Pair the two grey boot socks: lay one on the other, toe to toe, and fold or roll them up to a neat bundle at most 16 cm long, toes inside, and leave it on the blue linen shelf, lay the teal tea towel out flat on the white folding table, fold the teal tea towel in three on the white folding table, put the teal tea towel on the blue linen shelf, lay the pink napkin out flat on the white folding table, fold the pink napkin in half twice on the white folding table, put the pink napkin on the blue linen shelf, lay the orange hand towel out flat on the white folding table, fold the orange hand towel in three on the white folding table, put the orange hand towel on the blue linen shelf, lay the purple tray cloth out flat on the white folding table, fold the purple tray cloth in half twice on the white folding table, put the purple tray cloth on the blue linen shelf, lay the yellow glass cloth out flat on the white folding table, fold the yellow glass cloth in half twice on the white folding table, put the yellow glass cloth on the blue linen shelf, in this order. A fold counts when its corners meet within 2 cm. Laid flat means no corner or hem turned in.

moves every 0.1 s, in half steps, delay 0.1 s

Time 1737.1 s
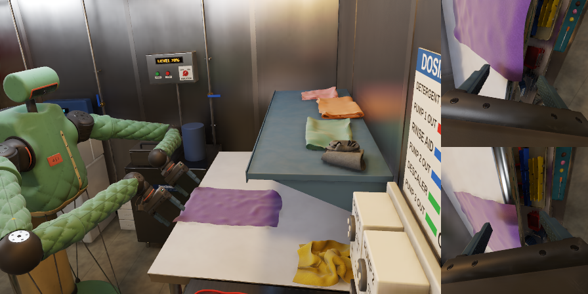C520 R442683566570571491430571508090e348636458 L454682626570568479435573520090e413655762

R523500491500500494500 L530500489
R518498494500500494494 L519498493498500496495
R508492497500500494500 L508492497497502495500
R500486500500500494482 L497486500500500494483
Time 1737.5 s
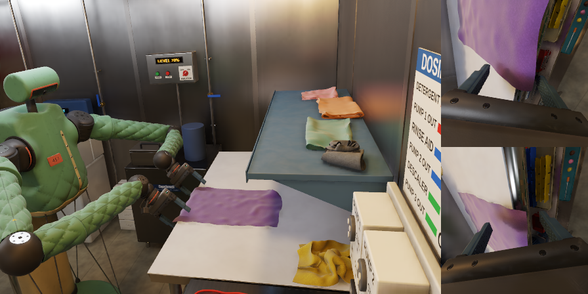C520 R448684564573568491433574508090e348637458 L461683624572565478437576519090e414656761

R494480500 L493480502500500494500
R493476499500500497488 L492474501498500496487
R491474498500500497500 L490476502
R490476499500500497489 L494478500500500497490
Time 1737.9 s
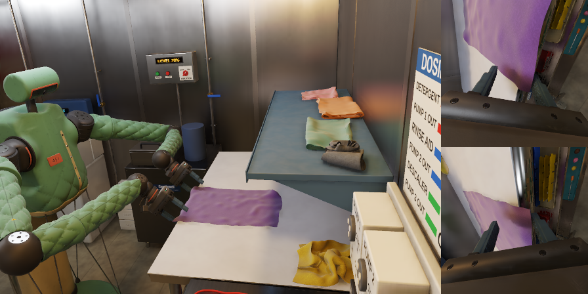C520 R447680564575566491435575508060e347636458 L460680624574563477440578518060e414655762

R490484499 L493486502
R492490501498500499491 L492490503500500500490
R492492501 L490492502
R492494501500500500493 L492492501500500500493
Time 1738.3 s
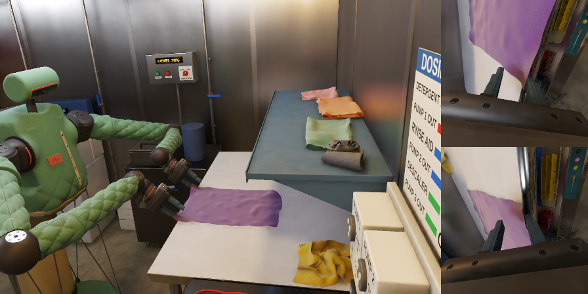C520 R446677564576565491436576508040e347635457 L459677624575562477441578518040e414654762

R493496499 L493496499
R494500500500500500494 L493498499500500500494
R494502500e503498500 L494502500
R494504500500500500493 L497504500500500500493e504500498
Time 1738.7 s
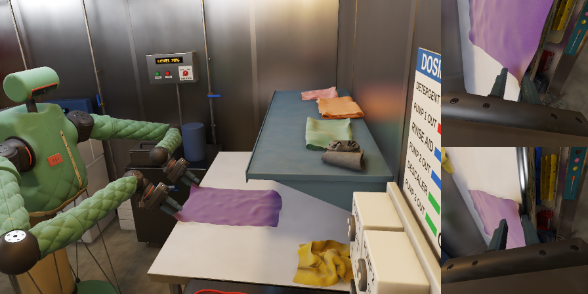C520 R445677564576565491436576507027e347635457 L458676625575562477441578518027e414654762

R496504499 L497506500
R494506500500500500489 L494504500501500498489
R492506501 L492506501
R492506501500500500491 L490508502500500500492
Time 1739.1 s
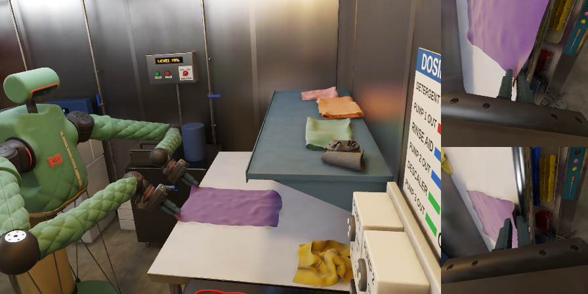C520 R444678564576565491436576507009e346635457 L458678625575562477441578518008e414654763

R492506501 L490506502
R492504501 L492506503
R494500500
R497498500
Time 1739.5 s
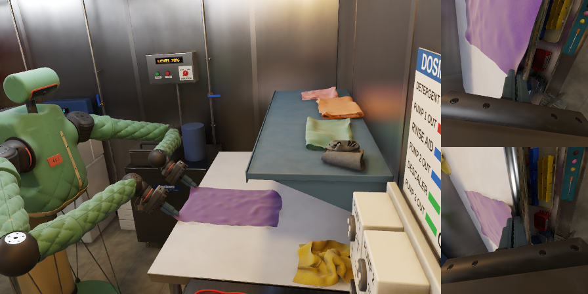C520 R443680564576565491436576507002e346636457 L456680625575562477441579518002e413655763

hold
hold
hold
R494484500501500498500 L496488499
R492468501 L494474500502500504500
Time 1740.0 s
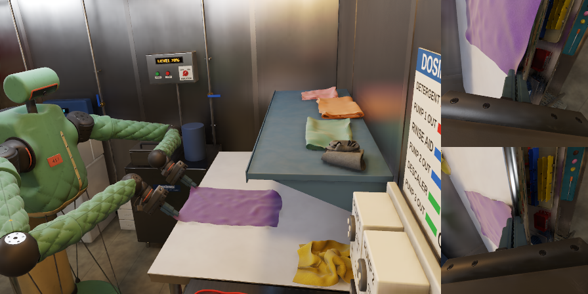C520 R442680564576565491436576507002e346636457 L456680625575562477441579518002e413655763

R492452501 L493454502503500505500
R492442501 L492440503502498504500
R491436498500498500500e501464496 L493434502502498504500
R491436498 L496436499500500503500
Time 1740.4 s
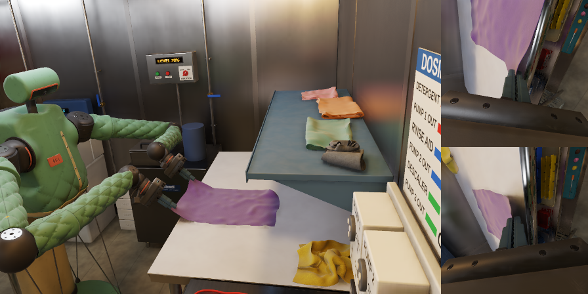C520 R441669564576564491436577508002e346633456 L455670626573564478438576518002e415651763

R493434499 L497430500
R496432502 L497424500e518466489
R497426500 L496422499502500501500
R498424499 L496422499
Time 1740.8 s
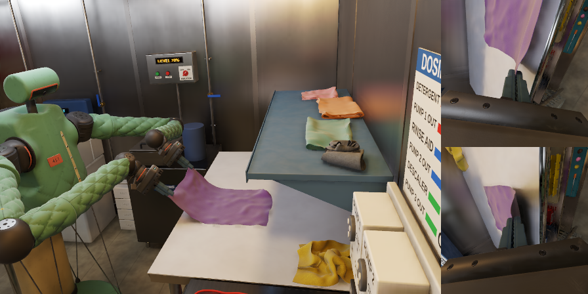C520 R440655564576564492436577507002e346624455 L455655626573565478438576519002e418644761

R498418499500500503500e507454501 L494420498
R496418502 L491418498
R495414503 L493418502
R492416503 L496422502e513462488
